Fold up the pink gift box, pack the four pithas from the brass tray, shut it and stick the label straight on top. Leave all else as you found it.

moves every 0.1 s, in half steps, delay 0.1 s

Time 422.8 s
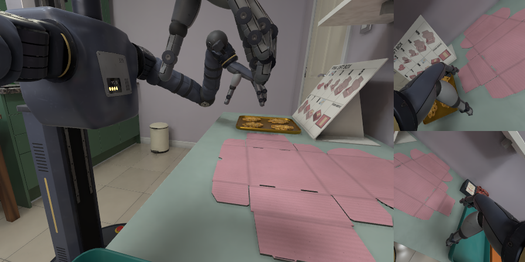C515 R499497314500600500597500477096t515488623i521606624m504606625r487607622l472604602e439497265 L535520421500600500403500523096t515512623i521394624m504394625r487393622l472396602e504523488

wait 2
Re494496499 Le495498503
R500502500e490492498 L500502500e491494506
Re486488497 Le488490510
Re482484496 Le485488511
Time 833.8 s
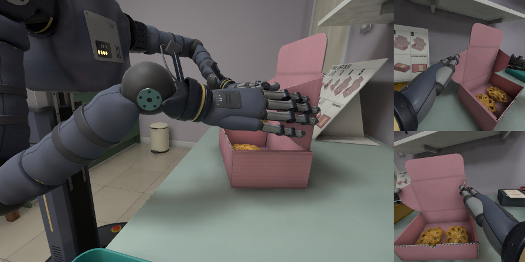C515 R523522347545562564589467469030t556604574i527643597m504653602r482645598l460622587e412545324 L536523403504561421409534523030t556397574i528357597m505347602r482356598l460379588e490467514

R501500506 L499500496i500501500
R502500511 L497500493i501500499
R503500513i503497503 L493500493t501500500i501499498
R503500513 L493500493i501500500
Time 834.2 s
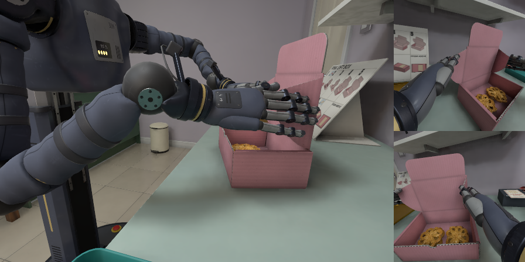C515 R523522348545562564589467469030t556604574i527644596m504653602r482645598l460622587e412545325 L536523402503561421409534523029t556396574i526358598m505347602r482356598l460379588e490467513

R503500515l500502497 L491500492t499500500
R503500515i503497504 L492500490
R501500513 L494500491
R500500508 L497502493l500498497
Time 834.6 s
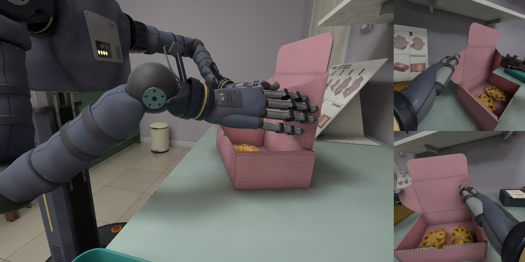C515 R524522350546562564589467469030t556604574i527644597m504653602r482645598l461622587e413545326 L534522401504561421409534523029t556396574i527357597m505347602r482356598l460379588e491467513

R499500506 Lt499499500
Ri502498502
R500500502
hold
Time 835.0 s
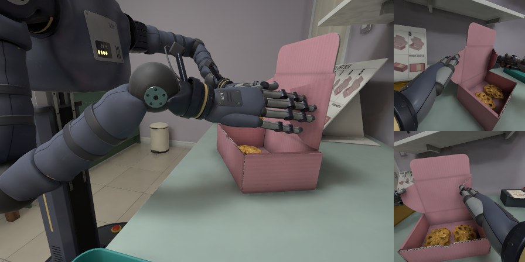C515 R524522352545562564589466469029t556604574i528642598m504653602r482645598l461622587e414545327 L534523400503562421409534523029t556396574i527358597m505347602r482356598l461379588e491467512

R500500500i501499501 Li501500500
R497500493500494500500
R495502485502490500500
R495502473506486499500i501500500
R495500466508482500500
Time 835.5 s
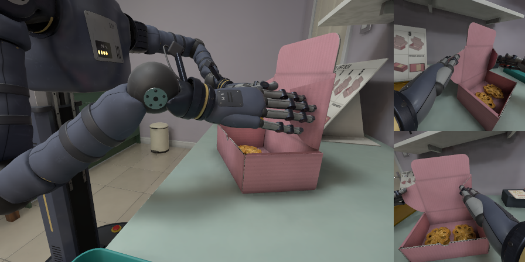C515 R523522350543561566590467472029t556604574i528642598m504653602r482645598l461622587e413545324 L534523400503562421409534523029t556396574i527357597m505347602r482356598l461379588e492467512

R493500464508480500500i499500500
R493500464508480500500i499500499 L500500500i500500501
R497500465508480500500 Lt500500499
R499500463508482502500 Li500499500
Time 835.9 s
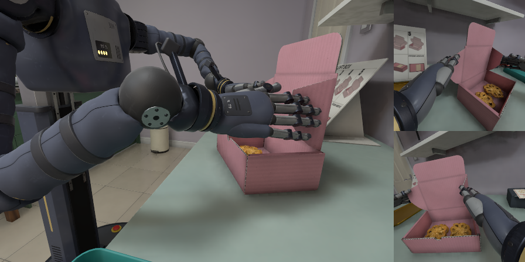C515 R522522343533557575593468483030t556604574i528643597m504653602r482645598l461622587e413541312 L534523400503562421409534523029t556396574i527357597m505347602r482356598l461379588e492467512

R501500464508482502500i500499501 Lt499499499i500499499
R503500466510482502500i499500501 L498500502i500498498
R510500471512482502500i499500500 L495500505t498499500i500500499
R517498477512482502500 L494500509t497499500
